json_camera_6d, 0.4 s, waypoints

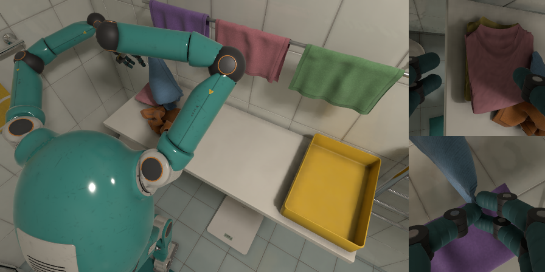R -190 -320 801, 19 -30 94, -76 -65 -6, 0, tips 0 -5 142, 12 8 145, -12 4 144. L -321 -343 1102, 45 47 76, 79 18 -58, 70, tips 0 44 146, 12 -43 147, -12 -43 147. Base. Camera 1667, -2 -61 -79
{"right": {"position": [-0.190, -0.320, 0.801], "rotation": [-0.624, 0.700, 0.348, -0.759, -0.649, -0.057], "gripper": 0.000, "thumb": [0.000, -0.005, 0.142], "index": [0.012, 0.008, 0.145], "middle": [-0.012, 0.004, 0.144]}, "left": {"position": [-0.321, -0.343, 1.102], "rotation": [0.408, -0.867, 0.287, 0.792, 0.179, -0.584], "gripper": 0.070, "thumb": [0.000, 0.044, 0.146], "index": [0.012, -0.043, 0.147], "middle": [-0.012, -0.043, 0.147]}, "base": [0.000, 0.000, 0.000]}

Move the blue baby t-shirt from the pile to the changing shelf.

{"right": {"position": [-0.188, -0.326, 0.761], "rotation": [-0.637, 0.656, 0.405, -0.743, -0.663, -0.093], "gripper": 0.000, "thumb": [0.000, 0.004, 0.138], "index": [0.012, -0.002, 0.141], "middle": [-0.012, -0.002, 0.141]}, "left": {"position": [-0.321, -0.343, 1.101], "rotation": [0.408, -0.867, 0.287, 0.792, 0.179, -0.584], "gripper": 0.070, "thumb": [0.000, 0.044, 0.146], "index": [0.012, -0.043, 0.147], "middle": [-0.012, -0.043, 0.147]}, "base": [0.000, 0.000, 0.000]}
